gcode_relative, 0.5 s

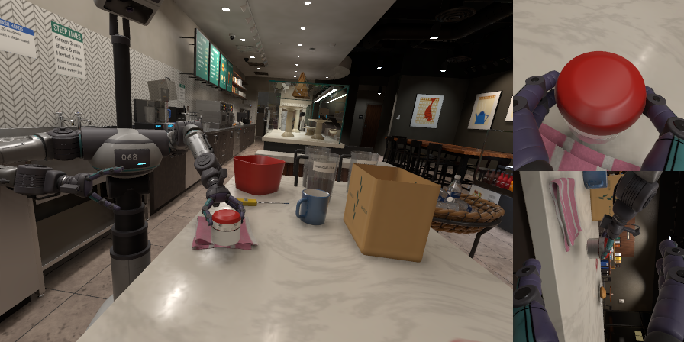R 379 -87 981, 46 88 -10, 5 9 99, 83, tips 0 -50 96, 8 49 97, -8 49 97. L 608 85 958, 87 -18 -46, -20 -98 0, 56, tips 0 36 96, 8 -32 96, -8 -32 96. Camera 1007 -164 1176, -76 61 -22, 61 79 8

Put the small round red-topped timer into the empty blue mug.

T2 G91 G1 X-10.7 Y64.9 Z63.4 A0.0 B0.0 C5.2 S41.6
